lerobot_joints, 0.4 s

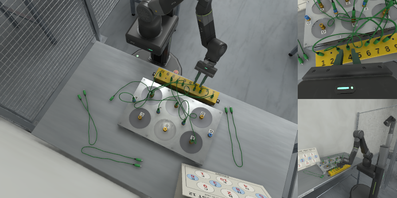R joints -82 48 108 -68 46 149, 297 423 83, 67 -6 -74, -13 -99 -3, 25. Torso joints 489. Base. Camera 909 418 1195, -34 -17 -93, -44 90 0
{"j1.pos": -81.8, "j2.pos": 48.1, "j3.pos": 107.9, "j4.pos": -68.1, "j5.pos": 46.4, "j6.pos": 149.0, "grip.pos": 23, "t1.pos": 489.2, "forward.pos": 0.0, "left.pos": 0.0, "turn_left.pos": 0.0}

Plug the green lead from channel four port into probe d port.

{"j1.pos": -81.5, "j2.pos": 34.3, "j3.pos": 115.0, "j4.pos": -74.5, "j5.pos": 46.6, "j6.pos": 134.7, "grip.pos": 23, "t1.pos": 489.1, "forward.pos": -0.1, "left.pos": 0.0, "turn_left.pos": 0.0}
